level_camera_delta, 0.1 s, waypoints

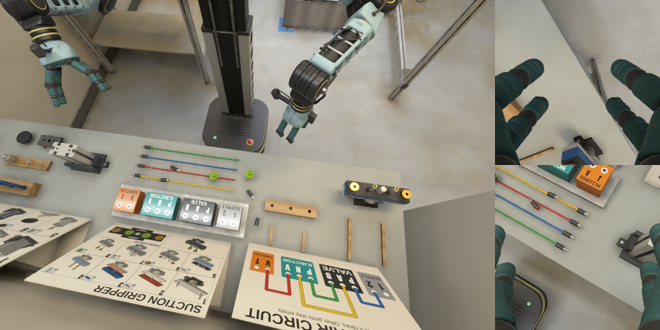R -501 517 414, 24 74 -63, -93 0 -36, 112, tips 19 -66 131, 19 66 131, -19 66 131, -19 -66 131. L 120 623 343, 0 100 1, 64 0 77, 53, tips 19 34 131, 19 -35 131, -19 -35 131, -19 34 131. Base. Camera 803, -4 94 34, 100 4 0

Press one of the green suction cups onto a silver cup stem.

R500500500500500500500t500500500i500500500m500500500r500500500 L436529475510463519489t500496500i500507499m500506499r500494499 B500499500
